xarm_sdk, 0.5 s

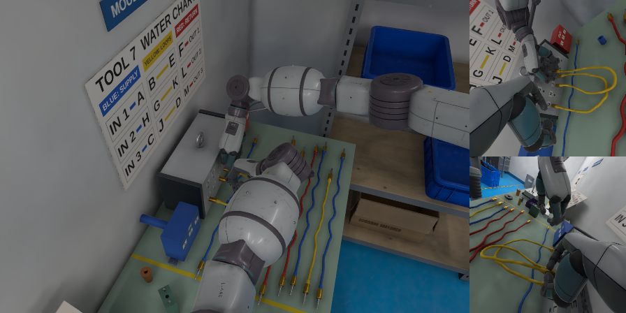R 805 -187 93, -2 3 -100, -24 97 4, 1, tips 24 41 133, 27 70 135, 9 56 78. L 690 -61 146, 16 37 -91, -92 40 0, 12, tips 24 -35 133, 26 -81 136, 9 -55 93. Base. Camera 317 415 961, 43 -53 -73, -78 -62 0
right.set_servo_cartesian([804.6, -186.7, 93.4, 178.0, -0.7, -166.2])
right.set_gripper_position(9)
right.move_thumb(24.5, 41.3, 133.3)
right.move_index(27.4, 69.9, 135.1)
right.move_middle(8.7, 55.8, 78.4)
left.set_servo_cartesian([689.5, -60.6, 145.8, 179.8, 23.9, -113.8])
left.set_gripper_position(88)
left.move_thumb(24.0, -35.3, 133.4)
left.move_index(25.7, -81.5, 135.6)
left.move_middle(8.9, -54.6, 93.1)
base.move(0.0, 0.0, 0.0)

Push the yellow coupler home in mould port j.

right.set_servo_cartesian([809.9, -186.8, 97.4, 179.1, 4.2, -164.7])
right.set_gripper_position(0)
right.move_thumb(26.5, 52.3, 130.3)
right.move_index(30.4, 56.9, 126.0)
right.move_middle(8.7, 55.8, 78.3)
left.set_servo_cartesian([689.4, -60.7, 145.9, 179.8, 23.9, -113.8])
left.set_gripper_position(91)
left.move_thumb(24.1, -35.3, 133.4)
left.move_index(25.2, -81.4, 135.6)
left.move_middle(8.9, -54.6, 93.2)
base.move(0.0, -0.1, 0.0)
